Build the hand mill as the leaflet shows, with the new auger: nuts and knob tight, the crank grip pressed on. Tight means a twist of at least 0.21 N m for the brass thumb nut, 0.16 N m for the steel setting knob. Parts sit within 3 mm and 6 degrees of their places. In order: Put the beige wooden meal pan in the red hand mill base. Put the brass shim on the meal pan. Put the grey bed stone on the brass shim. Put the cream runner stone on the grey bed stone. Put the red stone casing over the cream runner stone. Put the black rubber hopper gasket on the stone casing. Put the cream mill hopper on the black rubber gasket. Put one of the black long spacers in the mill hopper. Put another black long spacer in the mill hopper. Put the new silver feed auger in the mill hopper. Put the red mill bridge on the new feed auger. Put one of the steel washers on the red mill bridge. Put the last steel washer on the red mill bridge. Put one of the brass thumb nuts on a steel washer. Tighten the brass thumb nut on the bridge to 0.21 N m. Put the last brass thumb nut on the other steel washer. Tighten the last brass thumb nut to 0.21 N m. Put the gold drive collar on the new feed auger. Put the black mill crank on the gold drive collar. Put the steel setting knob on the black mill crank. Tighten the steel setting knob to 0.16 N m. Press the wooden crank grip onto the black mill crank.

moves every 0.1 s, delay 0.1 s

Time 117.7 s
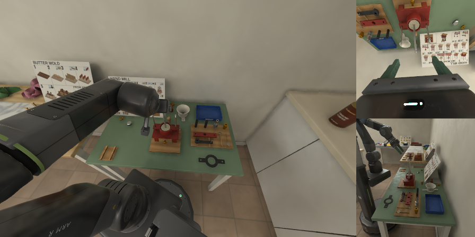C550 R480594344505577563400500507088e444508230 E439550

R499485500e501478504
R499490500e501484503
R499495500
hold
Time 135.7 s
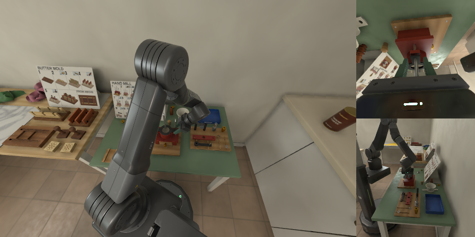C550 R495659359441580505491500400039e491534321 E439550

hold
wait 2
R503494499
R508490499499501499500
R513492501498504498500
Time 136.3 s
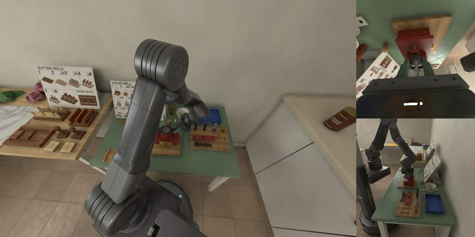C550 R497658359441581506491500400034e491533320 E439550

R516498504497509497490
R523504509494518494500
R528509513490526492500
R529512516487530493500
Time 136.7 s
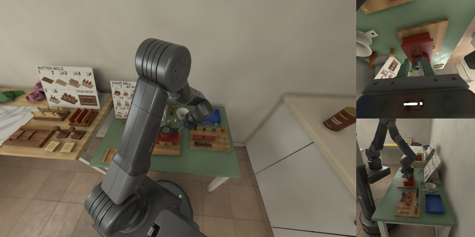C550 R506658362448585510471494405034e493534319 E439550

R527513518486531495500
R519511524485532496500
R511508530484533498500
R508506537484533501500
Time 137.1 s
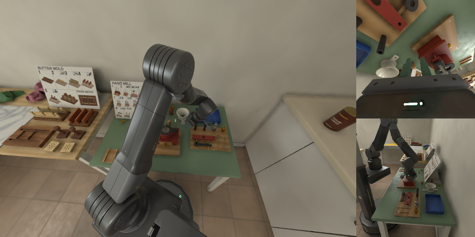C550 R516663372460591512430478432024e494539325 E439550

R508507541485534503500
R510507542485535505500
R511505542486535508500
R513505542488534510500
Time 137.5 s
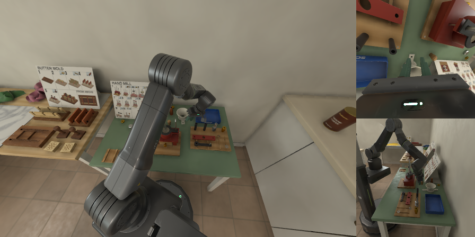C550 R521666389460591511409462482024e497551334 E439550

R513506541490533510500
R510507534493527509500
R506507525496520507500
R501507514498512504500
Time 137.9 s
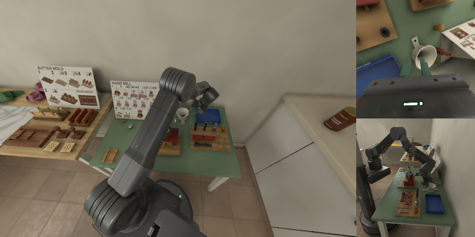C550 R526669405454587517418450527024e501563340 E439550

R496507506500505502500
R496504502
hold
hold
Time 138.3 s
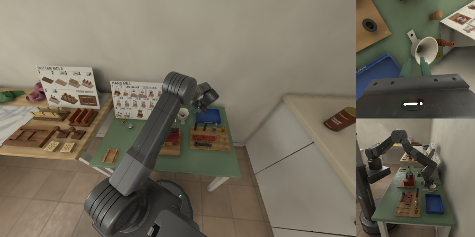C550 R525672408452586520421448534024e502565341 E439550

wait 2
R496506501
R492513503
R488518504
R488518504
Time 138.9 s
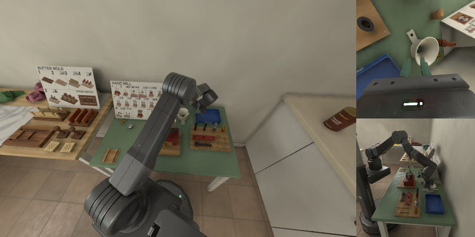C550 R523676409452586520421448534024e501568343 E439550

R490515503
R492511502
hold
R498501499
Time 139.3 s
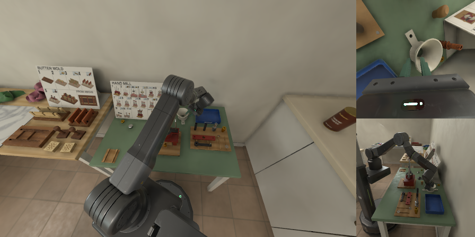C550 R520682411452586520421448534024e500571345 E439550

R499499499500500500476
hold
hold
hold
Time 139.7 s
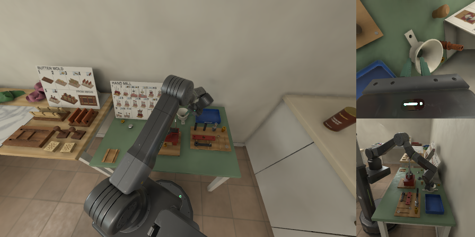C550 R519682411452586520421448534004e500571345 E439550

hold
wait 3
R500491499
R499479499500499500500
R495461496500495500500
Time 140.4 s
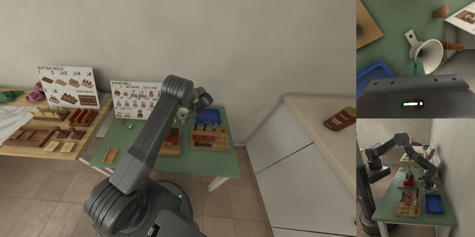C550 R520680410453586520421449534004e499568344 E439550

R489447492500489500500
R483441489500482500500
R479441486500476501500
R476442484500472501500
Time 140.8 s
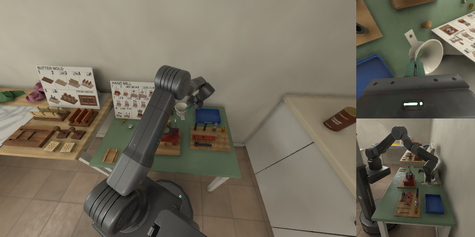C550 R514658407450586510416449517004e493555339 E439550

R474443483500470500500
R472444482500470500500
R470444480500470501500
R469444477500472501500
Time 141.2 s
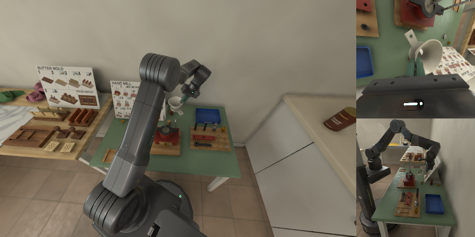C550 R504633400451586488416449479004e483543335 E439550

R468446473500475501500
R468450468500476501500
R470456462500476500500
R478467456499474500500
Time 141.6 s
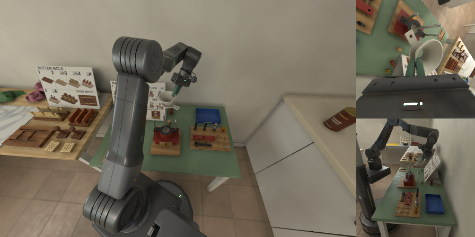C550 R490611387459586470430449449004e471529324 E439550

R486478453499472501500
R493490463499475501500
R498498475499482500500
R499509487499490500500
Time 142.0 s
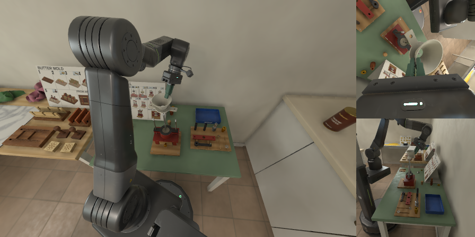C550 R485604371472586457453449428004e464522316 E439550

R499517495
R500524498
R500526499
R500522499
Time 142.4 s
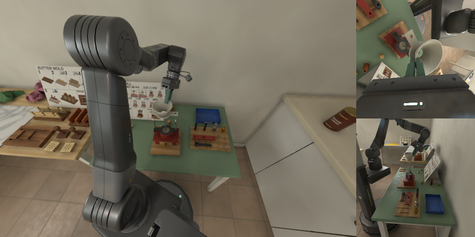C550 R485613368475586455458449425004e465523318 E439550

R499516499
R499508499
hold
hold
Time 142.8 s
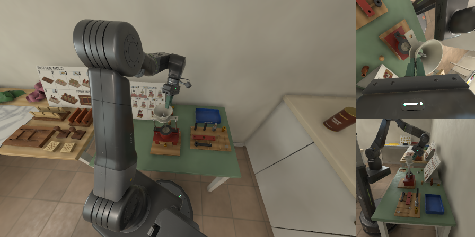C550 R485619368475586455457449425004e465525320 E439550

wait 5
R500499498
hold
hold
hold
R499499500500499501500
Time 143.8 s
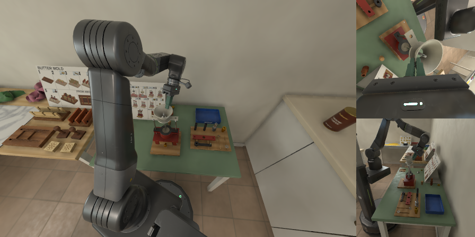C550 R486619368475586455457449425004e465525320 E439550

R499500500
R500502500499499500500
R500503500
R499504499
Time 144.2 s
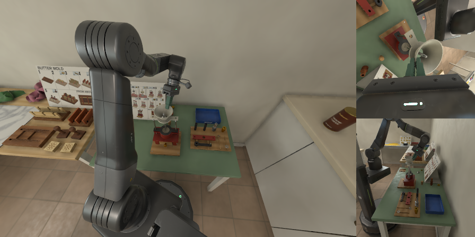C550 R486620369475586454459448425004e465525321 E439550

R499504499
R500504499
R500504499
R500504499
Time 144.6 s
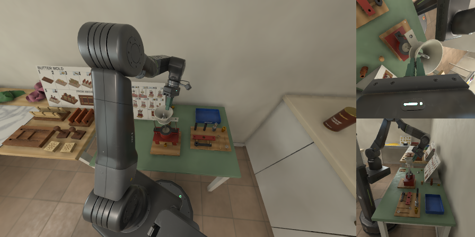C550 R486622369475586455459448425004e465526322 E439550

R500504499
R500504500
R500504500
R500504499
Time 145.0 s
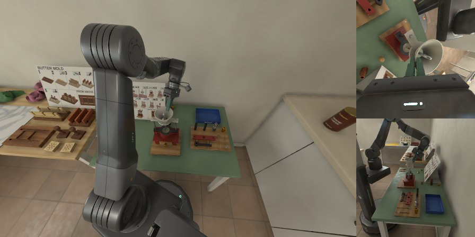C550 R486625369475586455459448425004e466527323 E439550

R500504499
R500504499
R500504499
R500499499
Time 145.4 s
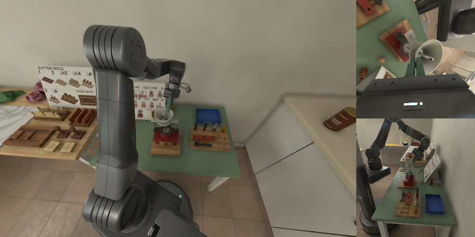C550 R486626369475585454459447426004e466528324 E439550

hold
hold
hold
hold
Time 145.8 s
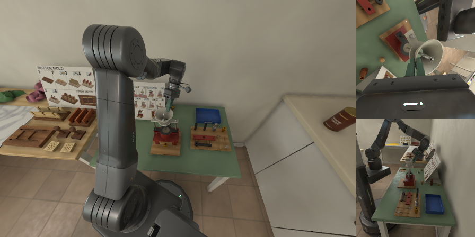C550 R486626369475585455459448425004e466527323 E439550

hold
R498499499
R497500499
R497500498
R499499497
hold
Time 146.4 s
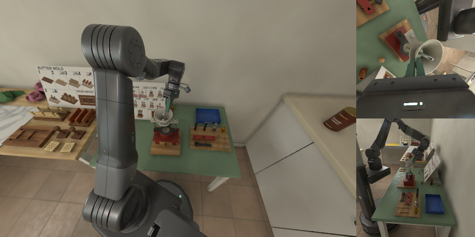C550 R485626368475586455459448425004e465527323 E439550

R502499498
R503499499
R502498500
R501498502
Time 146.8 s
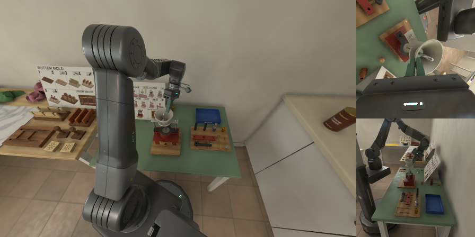C550 R486626368475585455459448425004e466527323 E439550

hold
R499499502
R498499501
R497499500
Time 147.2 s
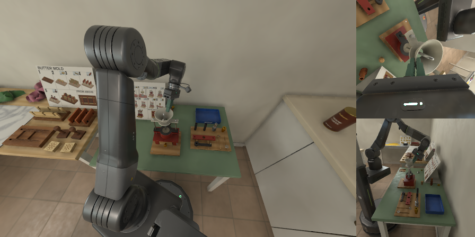C550 R486626369475585454459448426004e466528324 E439550

hold
R499498499
R500499499
hold
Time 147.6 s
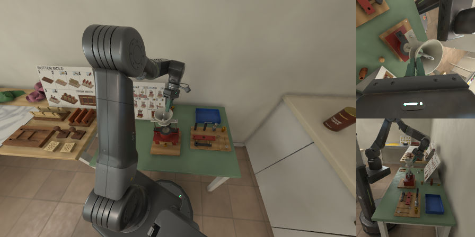C550 R485626369475586455459448425004e466527323 E439550

R500499499
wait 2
R499500499
R499503499
R500503499
R500501499
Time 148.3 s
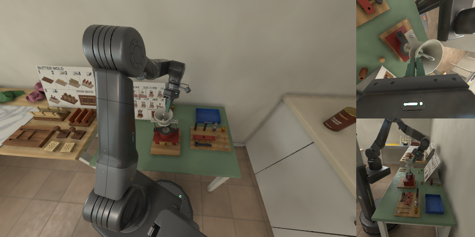C550 R485627369475586455459448425004e466528324 E439550

hold
hold
R500505499
R500512499
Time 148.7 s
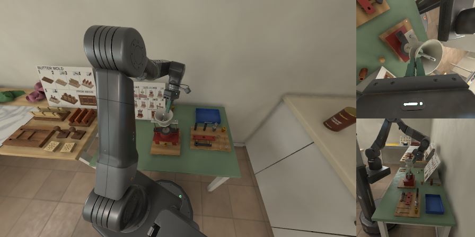C550 R485628369475586455459448425004e466528324 E439550

R500519498
R500523498
R500525498
R500525498
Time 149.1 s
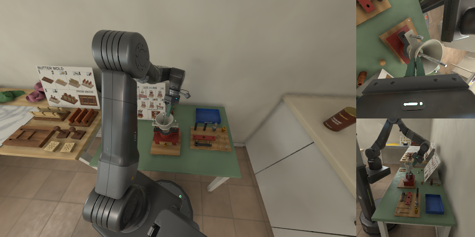C550 R486638369475586455459448425004e467532328 E439550

R499524498
R499521498
R499516499
R499511499
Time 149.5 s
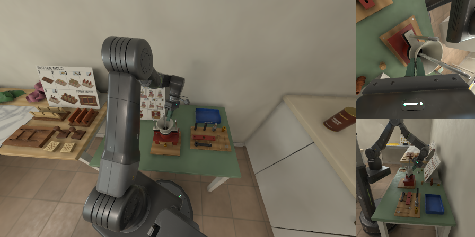C550 R485648368475586455459448425004e468536333 E439550

hold
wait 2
R499500499500500500520
hold
hold
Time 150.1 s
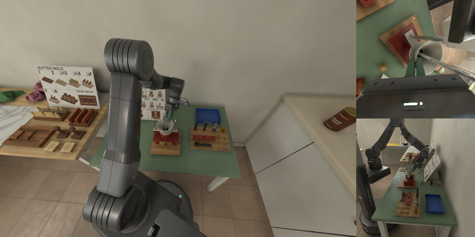C550 R485650368475586455459449425004e468536333 E439550

R500500499500500500500
hold
hold
R499499499
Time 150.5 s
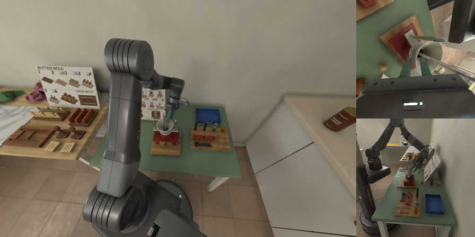C550 R485650368475586455459449425024e468537333 E439550

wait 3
R502492503
R505485507
R507484508501500500500
R511489508502501499510
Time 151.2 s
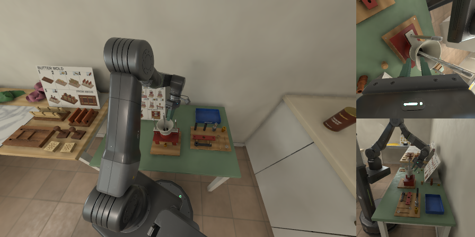C550 R487645371475586455459449425024e469536332 E439550

R525498510506504496500
R541508511510506494500
R553517512515508491500
R559523511518511488500
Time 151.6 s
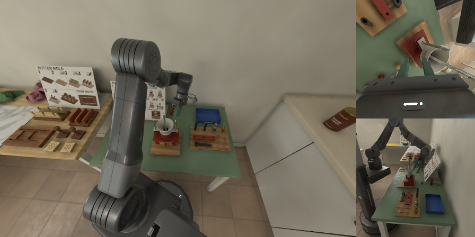C550 R504648376480593470448464422034e476536331 E439550

R561525510519512485500
R559525509518512484500
R548521507514509488500
R536518505509505492500
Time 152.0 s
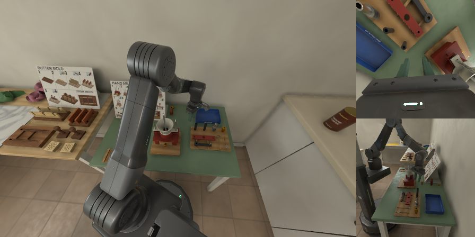C550 R528658380496600496432494427034e485538329 E439550

R521515503
R507512502502501498500
R500507500
hold
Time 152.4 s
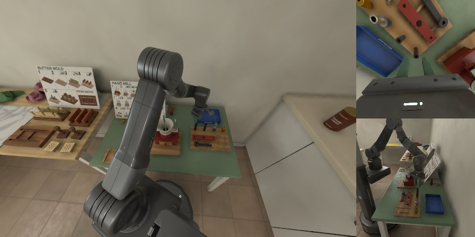C550 R534664381499600500430500429034e488542331 E439550

hold
hold
R499499500
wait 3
R499507500
R498515500
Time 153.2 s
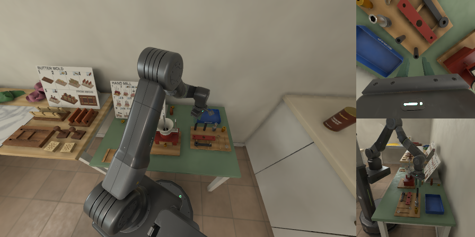C550 R534664381500600500430500429034e489542331 E439550

R497521500
R497522499
R498518499
R498512499
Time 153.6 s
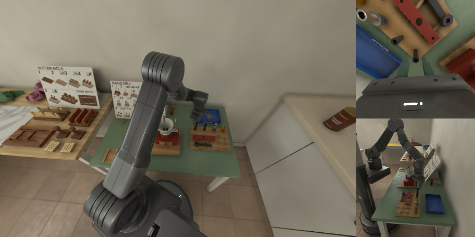C550 R533673381500600500430500429034e490547335 E439550

R498506500
hold
hold
R500499499500500500466
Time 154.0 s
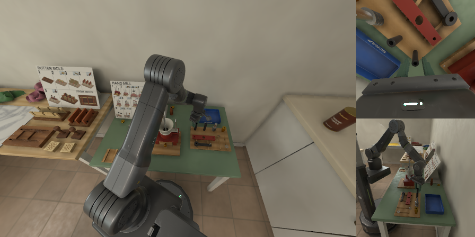C550 R533676381500600500430500429034e490548336 E439550

hold
hold
hold
hold
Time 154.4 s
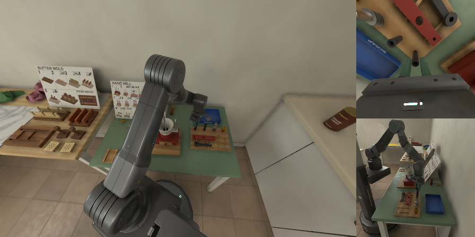C550 R533676381500600500430500429017e490548335 E439550

hold
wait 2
R499492499
R499483499
R499474499
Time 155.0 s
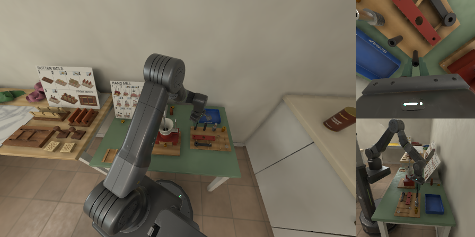C550 R533672381500600500430500429017e490546334 E439550

R497467497500499500500
R490455493500498500500
R481446489500498500500
R475445484499497500500
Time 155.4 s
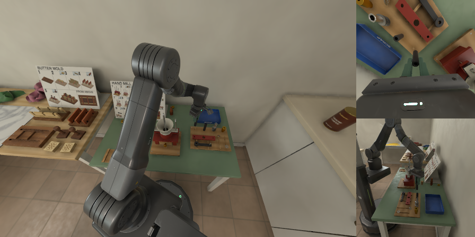C550 R529654379500600501431500427017e483534325 E439550

R473448480499496500500
R474447480500496500500
R473446481500497500500
R468450480499496500500
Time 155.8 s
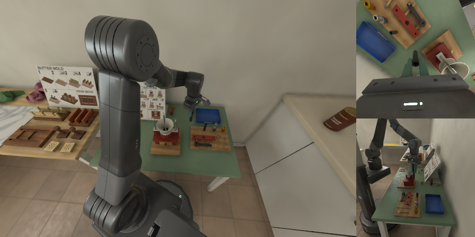C550 R518631370500600501436501424017e472519308 E439550

R463456479499495500500
R461463479500495501500
R464471481500495501500
R472481484499496500500
